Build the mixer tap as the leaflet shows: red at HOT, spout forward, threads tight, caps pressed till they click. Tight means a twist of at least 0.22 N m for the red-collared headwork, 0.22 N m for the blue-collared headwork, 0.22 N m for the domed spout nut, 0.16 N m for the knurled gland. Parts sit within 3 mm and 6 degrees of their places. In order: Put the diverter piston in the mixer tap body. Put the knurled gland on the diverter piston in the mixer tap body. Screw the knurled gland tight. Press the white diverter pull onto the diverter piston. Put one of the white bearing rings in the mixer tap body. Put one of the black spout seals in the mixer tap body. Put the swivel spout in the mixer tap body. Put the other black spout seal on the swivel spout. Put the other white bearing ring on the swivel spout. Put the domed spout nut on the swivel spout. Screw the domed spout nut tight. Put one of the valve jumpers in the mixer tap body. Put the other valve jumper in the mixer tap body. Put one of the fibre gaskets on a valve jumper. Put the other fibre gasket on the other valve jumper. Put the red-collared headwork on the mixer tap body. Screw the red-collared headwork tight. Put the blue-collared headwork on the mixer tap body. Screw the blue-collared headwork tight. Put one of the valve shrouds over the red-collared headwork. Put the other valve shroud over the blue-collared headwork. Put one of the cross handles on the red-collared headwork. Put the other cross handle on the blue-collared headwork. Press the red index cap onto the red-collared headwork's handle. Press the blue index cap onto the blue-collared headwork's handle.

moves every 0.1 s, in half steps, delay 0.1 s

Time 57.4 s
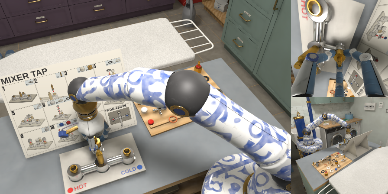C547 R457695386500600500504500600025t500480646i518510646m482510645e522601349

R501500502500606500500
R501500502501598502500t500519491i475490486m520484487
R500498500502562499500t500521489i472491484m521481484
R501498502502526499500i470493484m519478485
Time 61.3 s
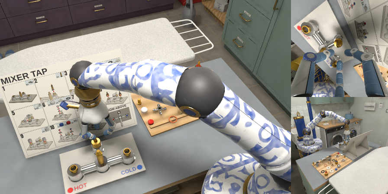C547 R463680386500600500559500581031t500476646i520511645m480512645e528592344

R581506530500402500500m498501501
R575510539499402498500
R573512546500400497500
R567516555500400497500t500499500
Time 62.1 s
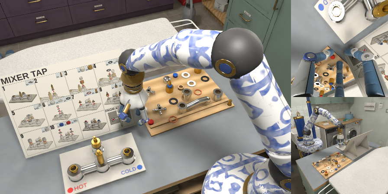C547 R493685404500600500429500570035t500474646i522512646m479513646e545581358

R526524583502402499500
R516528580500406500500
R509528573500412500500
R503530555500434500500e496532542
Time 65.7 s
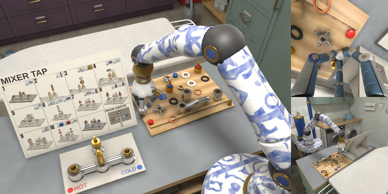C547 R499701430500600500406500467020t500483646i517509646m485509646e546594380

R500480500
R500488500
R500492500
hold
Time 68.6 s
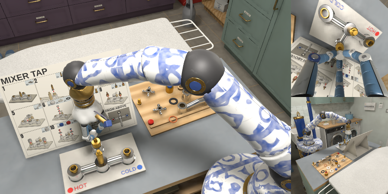C547 R457681386500600500406501467020t500483646i517509646m484509646e530595359

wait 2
R502502499
R502506499
R503506500
R501506502
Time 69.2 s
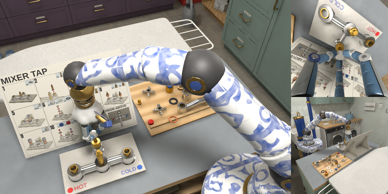C547 R457681386500600500406500467020t500483646i517509646m484509646e530595359

R498504501500492500500
R498504501500488500500
R498504501500504500500
R500502500500520500500
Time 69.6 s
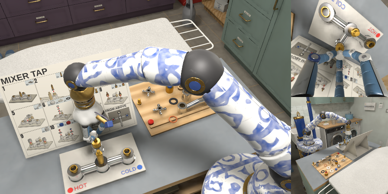C547 R457682386500600500407501463020t500483646i517509646m484509646e530595359

R499502498500506500500
R500500497500484500500
R502500499500496500500
R503500500500516500500m519491489
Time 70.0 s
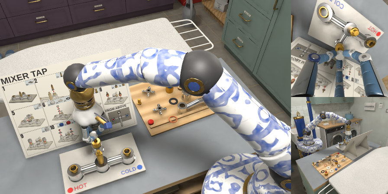C547 R457683386500600500406501465020t500483646i517509646m484509646e529596359

R503500500500504500500
R502500503500484500500
R500500503500496500500
R497500500500516500500
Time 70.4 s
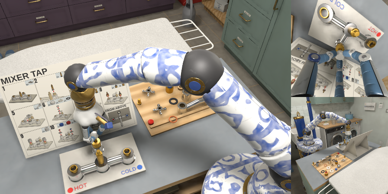C547 R457683386501600500406501465020t500483646i517509646m484509646e530595359

R499502498500512500500
R502502499500496500500
R501502502500490500500
R500500500
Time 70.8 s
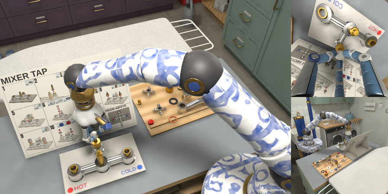C547 R457683386501600500405501469020t500483646i517509646m484509646e529596359

hold
hold
R500506500
R500512500
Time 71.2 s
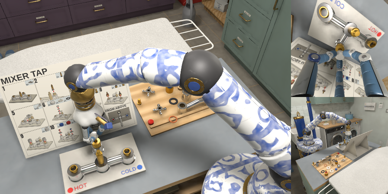C547 R457683386501600500406501467020t500483646i517509646m484509646e529596359

R500512500
R502510499t500513494i480491489m520490489
Rt500515492i478489487m522489487
R501508502t500517491i476488485m525487485
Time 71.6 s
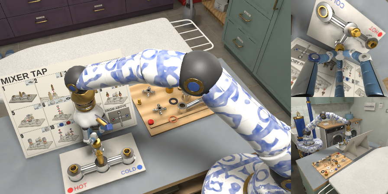C547 R457685386500600500406500467020t500483646i517509645m485509646e529596360

Rt500518490i475487484m526487483
hold
hold
R500498500
R500490500
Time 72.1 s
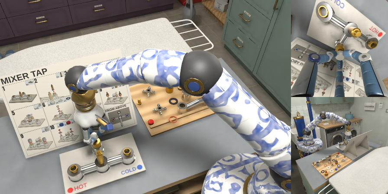C547 R457685386500600500406500467019t500484645i516509645m485509646e529596360

R500486500
R500486500t500512494i481491489m519490489
R500492500t500512495i481492490m519491490
R500496500
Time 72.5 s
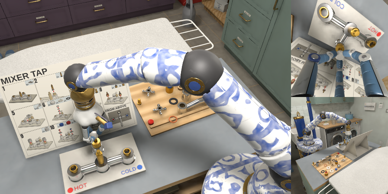C547 R457683386501600500406501467020t500484645i517509645m485509646e530596359

Rt500514493i479490488m521489487
Rt500516492i477489486m524488485
Rt500518490i474488484m526486483
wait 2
R500502500i474487483
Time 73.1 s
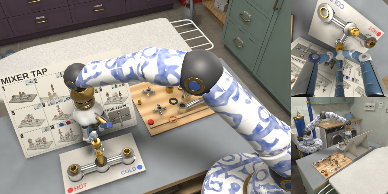C547 R457683386501600500406501467020t500484646i516509645m485509646e530595359

R500508500
R502510499t500515492i477489486m524488485
R502508499t500511495i481492490m519491489
R501504502
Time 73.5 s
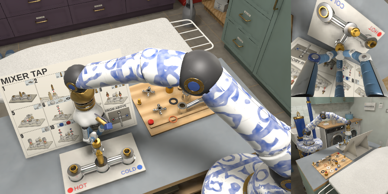C547 R457684386501600500406501467020t500484646i516509645m484509646e529596360

hold
Rt500512494
hold
Rt500509496i486493493m515493492
Rt500503499i495498498m505498498
Rt500499500i501500500m499500500
Rt500499500i501501500m499500500
Rt500498500i501501500m499501500
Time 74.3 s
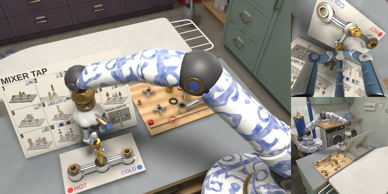C547 R457684386501600500406501467023t500482646i518510646m483510647e529596360

Rt500498500i501501500m499501500
Rt500496500i503502500m497502500
hold
hold
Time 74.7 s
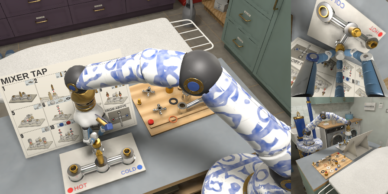C547 R457685386501600500406501467029t500479646i520512646m481511647e529596360

Rt500498500
R500498500t500498500m499501500
R500492500t500498500
R502484499i500500501
R502478499
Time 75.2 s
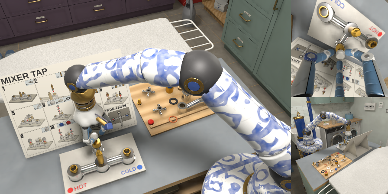C547 R457684386501600500406501467033t500476646i522512646m479513647e529596360

R500478500
R500486500
R500494500
hold
